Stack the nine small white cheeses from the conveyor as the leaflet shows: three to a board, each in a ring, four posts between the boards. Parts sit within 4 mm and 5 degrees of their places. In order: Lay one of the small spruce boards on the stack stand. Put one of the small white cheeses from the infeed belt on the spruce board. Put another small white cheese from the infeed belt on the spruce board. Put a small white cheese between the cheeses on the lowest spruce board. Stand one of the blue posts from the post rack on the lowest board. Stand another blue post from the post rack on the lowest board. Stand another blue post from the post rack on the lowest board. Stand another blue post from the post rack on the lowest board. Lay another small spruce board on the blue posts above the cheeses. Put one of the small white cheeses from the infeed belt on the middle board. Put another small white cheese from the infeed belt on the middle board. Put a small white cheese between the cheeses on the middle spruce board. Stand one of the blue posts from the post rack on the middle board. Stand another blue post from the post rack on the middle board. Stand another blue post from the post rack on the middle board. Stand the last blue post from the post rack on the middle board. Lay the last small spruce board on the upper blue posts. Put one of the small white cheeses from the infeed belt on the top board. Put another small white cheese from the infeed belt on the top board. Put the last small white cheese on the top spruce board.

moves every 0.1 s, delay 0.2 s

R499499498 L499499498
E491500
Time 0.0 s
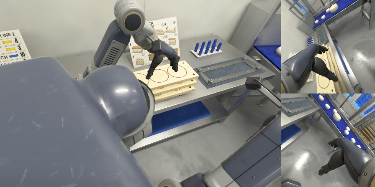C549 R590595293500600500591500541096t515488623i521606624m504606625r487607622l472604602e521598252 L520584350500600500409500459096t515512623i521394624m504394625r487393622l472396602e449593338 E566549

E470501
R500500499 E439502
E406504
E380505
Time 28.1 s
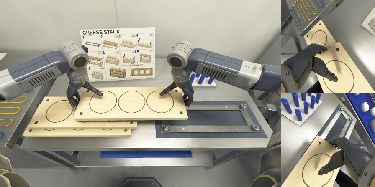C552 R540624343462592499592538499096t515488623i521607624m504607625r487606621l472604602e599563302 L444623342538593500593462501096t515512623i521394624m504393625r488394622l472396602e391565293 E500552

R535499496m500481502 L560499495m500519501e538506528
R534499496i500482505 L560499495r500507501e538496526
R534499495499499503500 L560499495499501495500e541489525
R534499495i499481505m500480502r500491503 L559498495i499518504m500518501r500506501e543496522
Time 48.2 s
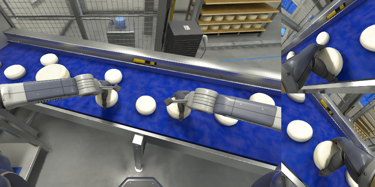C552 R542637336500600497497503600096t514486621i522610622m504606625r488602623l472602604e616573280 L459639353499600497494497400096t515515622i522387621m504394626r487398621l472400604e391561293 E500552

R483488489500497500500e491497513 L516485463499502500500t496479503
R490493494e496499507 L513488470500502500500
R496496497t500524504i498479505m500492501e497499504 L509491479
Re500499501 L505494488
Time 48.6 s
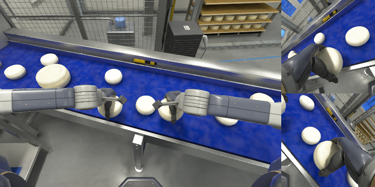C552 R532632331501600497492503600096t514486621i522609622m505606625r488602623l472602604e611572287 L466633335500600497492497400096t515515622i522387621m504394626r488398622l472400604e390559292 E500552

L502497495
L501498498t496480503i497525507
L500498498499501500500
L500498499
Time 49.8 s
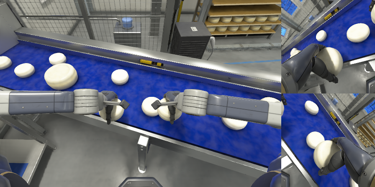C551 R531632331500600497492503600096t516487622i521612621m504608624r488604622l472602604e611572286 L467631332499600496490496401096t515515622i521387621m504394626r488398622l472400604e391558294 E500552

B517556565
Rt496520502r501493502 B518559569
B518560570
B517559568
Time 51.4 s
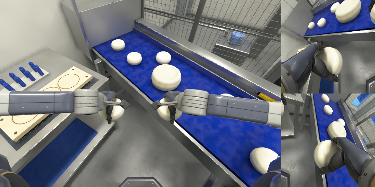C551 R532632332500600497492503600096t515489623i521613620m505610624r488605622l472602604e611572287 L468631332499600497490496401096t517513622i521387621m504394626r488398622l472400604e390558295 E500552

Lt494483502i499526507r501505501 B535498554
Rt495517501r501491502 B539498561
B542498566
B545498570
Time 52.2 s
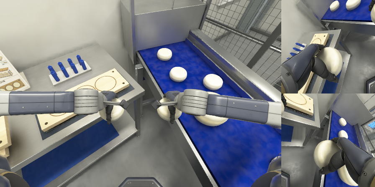C552 R532632331500600497492503600096t515489623i521613620m505610624r488605622l472602604e612572282 L468632332499600496490496401096t516515622i521388621m505394626r488398623l472400604e392558293 E500552

Lt493481502m501518501 B550499578
Ri498472507 B548498576
B546498573
B544498568
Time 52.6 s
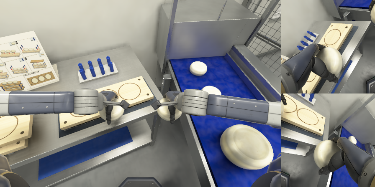C552 R532632331500600497492503600096t515489623i522613620m505609624r488605622l472602604e612572282 L468632331499600496490496401096t516515622i521388621m505394626r488398623l472400604e392558293 E500552

B541498562
B537498556
B532498550
B526498542
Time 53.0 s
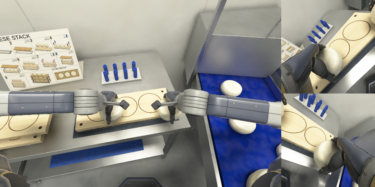C552 R532632331501600497492503600096t515489623i521613620m505609624r488605622l472602604e612572283 L468632331499600496490496401096t515515622i521388621m505393626r488398623l472400604e391558292 E500552

B521498533
Lt496482502i498524507 B516498524
B510499515
hold
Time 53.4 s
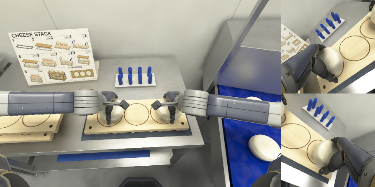C552 R532632330501600497492503600096t515489623i521613620m505609624r488605622l472602604e611572286 L468632331500600496490496401096t515515622i521388621m505393626r488398623l472400604e391558292 E500552

Lt495482502i498528507
hold
Rt497516501i499472507m499488501r501490502 Lt495482502i499526507
hold
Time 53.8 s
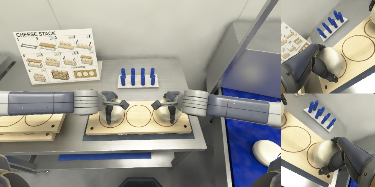C552 R532632331501600497492503600096t515489623i521613620m505609624r488605622l472602604e611572288 L468632331500600496490496401096t516514622i521388621m505393626r488398623l472400604e390558293 E500552

hold
hold
hold
hold
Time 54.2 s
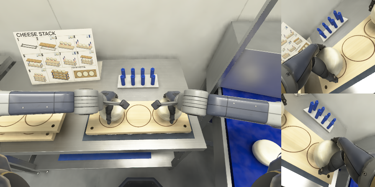C552 R532632331501600497492503600096t517489623i521612620m504609624r488604623l472602604e611572288 L468632331500600496490496401096t516515622i522388621m505393626r488398623l472400604e390558293 E500552

R495503503500499500500 L495503500501499500500
R491508507500497500500t494515501i499472507 L492509502501497500500
R493511505 L494511502
R498511501 L498510500
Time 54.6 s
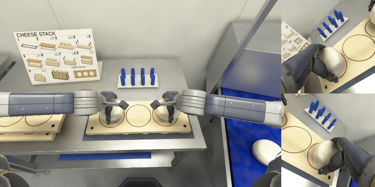C551 R530633332500600497491504600096t517489623i521612620m504609624r488604623l472602604e610573289 L466633332499600497492497400096t516515622i522388621m505393626r488398623l472400604e390559292 E500552

R501506498 L500506498
R501500498
hold
hold
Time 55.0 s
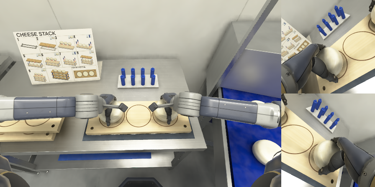C552 R529638333501600496489504599096t516489623i521612621m504609624r488604623l472602604e609576290 L466638332500600497493497400096t516515622i522388621m505393626r488398623l472400604e389563291 E500552

R500503499 L499503500
R500508499 L499508500
R500509499 L499509499e501504501
R500509498t497512502i499480506m501491501r501493502 L500509499t499486503i499517506m500514502r501504501e500504501
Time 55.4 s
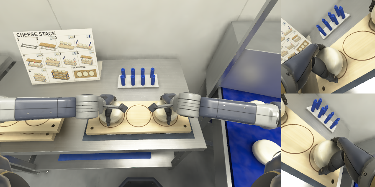C552 R529639333501600497489504599096t516489623i522612621m504609624r488604623l472602604e609577290 L465639332500600497493497400096t516515622i522388621m505393626r488398623l472400604e389563292 E500552

R500505498t498504501i500493503m500497501r500498501 L500505499t499495502i499506503m500505501r500501500
Rt500499500i500501500m500501500r500501500l500501500 Lt500501500i499500500m500499500r500499500l500499499
Rt500499500i499501499m500502499r500502499l500502499 Lt499500500i499500499m500498498r500498500l500498498
Rt500499500i499501499m500503498r500503498l500503498 Lt501497501i500496497m500495497r500496499l500496498
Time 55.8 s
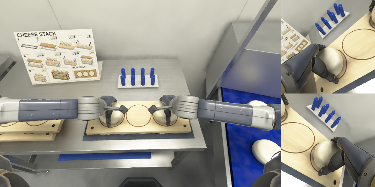C551 R529642334501600497489503599096t515486622i522614620m504610624r487605623l472602604e608579290 L465642333500600497493497400096t516520620i522385620m505394626r488398623l472400604e390565292 E500552

Rt501500500i499502498m500504497r500503498l500504498 Lt501498501i500498498m500495497r500495498l500495497
Rt501493496i499511491m500510493r500512492l501509494 Lt500505497i500490492m500489493r500487493l499487491
Rt501488491i499512489m500510493l500513490 Lt501508493i499490490r500489493l500489492
Rt500490492i500507493m500505496 Lt504507493i499490489r500490494
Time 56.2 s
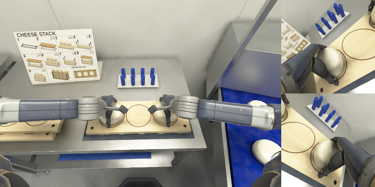C551 R529642334501600496489504599096t516482621i521618617m504614621r487609620l472605602e608579290 L465642333500600497493497400096t516522619i522382619m505388623r488393621l472395602e390565292 E500552

Rt497498497i500499501m500499500r500503498l500504496 Lt498501497i500496494
Rt499503501i500494505l499503498 L500499498t498497501i500505503
Ri500493506m500499501 Lt497497502i500509507
Rt501501501 Lt500498501
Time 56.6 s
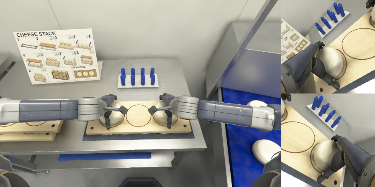C552 R529643333501600497489503599096t515472614i521626611m504620616r487619614l473614595e608579289 L465642333500600497493497400096t516528614i521372609m505380617r488381614l472384594e390566292 E500552

Ri500497503l500501499
Li500501501
hold
hold
hold
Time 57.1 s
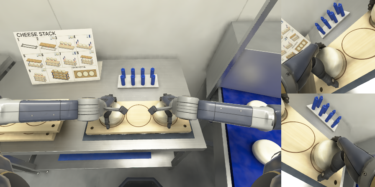C551 R529643333501600497489503599096t516474616i521619616m504620617r487619614l472616593e608579289 L465642333500600497493497400096t515525615i521381616m505380617r488380614l472384594e390566292 E500552

R500488499e501490503 L500490499
R502477499 L499479500
R513472500 L492471500
R527473502500501500500t500496497i500504496m500504497r500505497l499503497 L484467502e488470484
R539482503500505501500t499495497i500505496m500505497r500506496l499504496 L472472505500503500500e481468471
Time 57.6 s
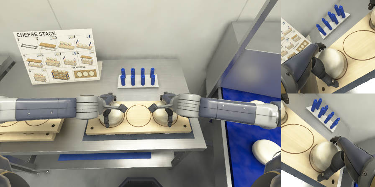C552 R530638333501600497489503599096t516474616i521619616m504620617r487619614l472616593e609575290 L465638333500600497493497400096t515525615i521381616m505380617r488380614l472384594e389563291 E500552

R549493503500509501500t499496497m500504497 L461481507501506499500e476472457
R552499504500510500500 L456485508501507499500
R552501504500509499500e517492462 L454487509501508500500
R552502504500508500500e514490464 L455489510501507500500e488486461
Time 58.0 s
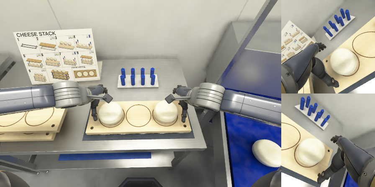C552 R546630335499600497497503600096t515470613i521623613m504624614r487625610l471620589e619568277 L453626335500600498488498401096t515525615i521381616m505380617r488380614l472384593e381550279 E500552

R553503505500508500500e511491466 L456490509501506500500e490498465
R553502505500508500500e508493468 L462491507501506500500
R552502504500508500500e505494473 L469492505501505500500
R552502504500508500500e503493478 L478494504501503500500
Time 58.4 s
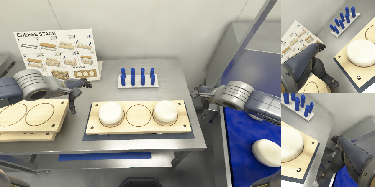C551 R569631337499600497510503599096t515469612i521624613m504624613r487625610l471620589e625565260 L433621340500600499478499403096t515525615i521381616m505380617r488380614l472384594e376543261 E500552

R552502504500508500500e502495481 L486496502501502500500
R552502504500508500500e501496485 L493498500
R552502504500508499500e501498487
R553502504501508499500e500499492
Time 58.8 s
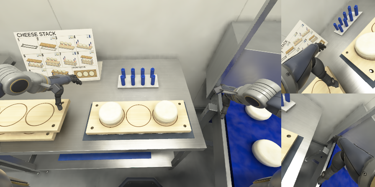C551 R593632340498600496522504597096t515469612i521624613m504624613r487625610l471620589e627562249 L422619342500600500473500404096t515525615i521381616m505380617r488380614l472384594e374543254 E500552

R552502504501508500500e500501494
R552502504500507500500e500501498
R552502504500508500500e500501501
R551503504500509500500e500504505
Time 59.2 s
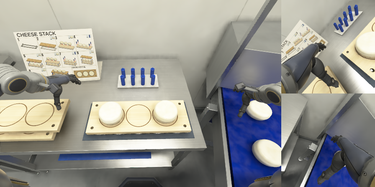C551 R616633342498600497534504594096t515469612i521624613m504624613r487625610l471620589e627561244 L422619342500600500472500404096t515525615i521381616m505380617r488380614l472384593e374543254 E500552

R550503504500509499500e499506507
R546503504501509499500e500507509
R540505503501508499500e499507510
R534507502500505499500e499509511
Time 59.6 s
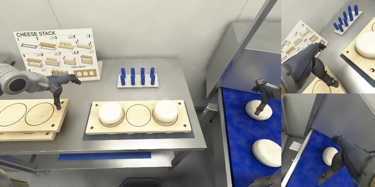C551 R640635344497600496546505589096t515469612i521624613m504624613r487625610l471620589e627563246 L422619342500600500472500404096t515525615i521381616m505380617r488380614l472384594e374543254 E500552

R528507502
R515512501
R505511500
R500507499
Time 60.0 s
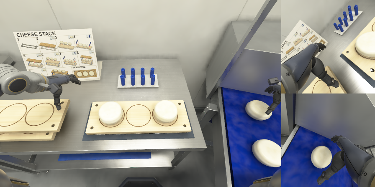C551 R655638345498600497553504585096t515469612i521624613m504624613r487625610l471620589e626566250 L422618342500600500472500404096t515525615i521381616m505380617r488380614l472384593e374543254 E500552

hold
R499499499
hold
hold
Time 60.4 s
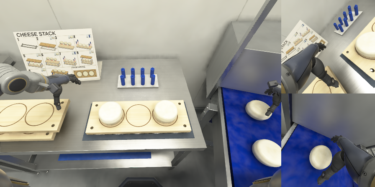C551 R657641345498600497553504585096t515469612i521624613m504624613r487625610l471620589e626569251 L422618342500600500472500404096t515525615i521381616m505380617r488380614l472384593e374542254 E500552

hold
L499500499
hold
L499500499
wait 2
R500507499
R500516499
R499523498
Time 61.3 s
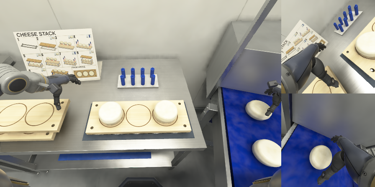C551 R657641345498600497553504585096t515469612i521624613m504624613r487625610l471620589e626569251 L422618342500600500472500404096t515525615i521381616m505380617r488380614l472384593e374543254 E500552

R499526498e497513505
R499526499e496512506
R500523499e496513506
R499518498e497511504
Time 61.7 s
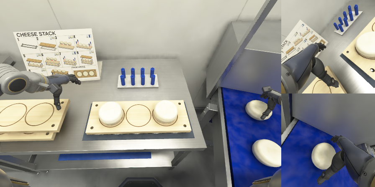C551 R657649345498600497553504585096t515469612i521624613m504624613r487625610l471620589e625574252 L422618342500600500472500404096t515525615i521381616m505380617r488380614l472384593e374543254 E500552

R499512498e498507503
R500504499
hold
hold
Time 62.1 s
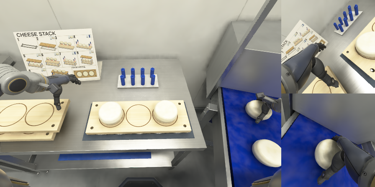C551 R657660345498600497553504585096t515469612i521624613m504624613r487625610l471620589e624579254 L422619342500600500472500404096t515525615i521381616m505380617r488380614l472384593e374543254 E500552

Rt500507505i500491507m500491507r500491507l501493506
Rt500512508i500487509m500488509r500487509l501490509
Ri500491506m500487508r500487508l501490508
Ri500501498m500487506r500487506l501490508
Rt501496498m500487504r500488504l501489507
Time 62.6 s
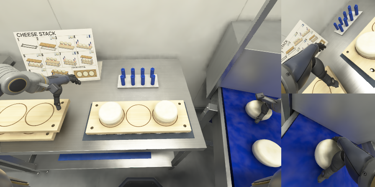C551 R657660345498600497553503585096t515475616i521619617m504617619r487618615l471614595e624579254 L422619342500600500472500404096t515525615i521381616m505380617r488380614l472384593e374543254 E500552

Rt501497497i500491504m500499500r500497502l500496503
Rt501510502i500484507m500497499
Rt501524507i500479508m500495500
Rt501526507i500482505m500492501
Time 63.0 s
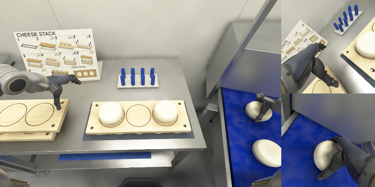C551 R657660345498600497553503585096t515475617i521617617m504608624r487604622l473601604e624579254 L422619342500600500472500404096t515525615i521381616m505380617r488380614l472384593e374543254 E500552

Rt501523505i499480506m500490502r500498500l500499501
R500496500t501523504i499477507m500486503r500495500l500497502
R500486501i499476507
R500475500501500500500t499522504
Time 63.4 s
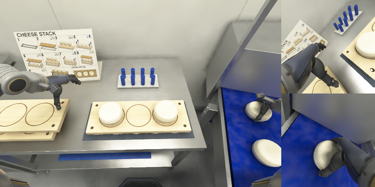C551 R657659345498600497553504585096t515487621i522609621m504608623r487606621l472604602e624579254 L422619343500600500472500404096t515525615i521381616m505380617r488380614l472384593e374543254 E500552

R501467499
R499468498t497523503i499476506m500489501
R499474499e503485499
R500485500i499475506
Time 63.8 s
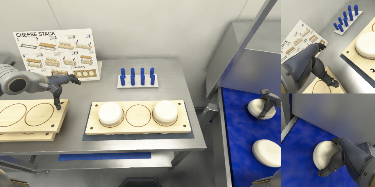C552 R657652345498600497553504585096t517485621i522610622m504606625r487602621l472601604e625575251 L422619342500600500472500404096t515525615i521381616m505380617r488380614l472384593e374543254 E500552

R499494500i499477506m501489501
hold
hold
hold
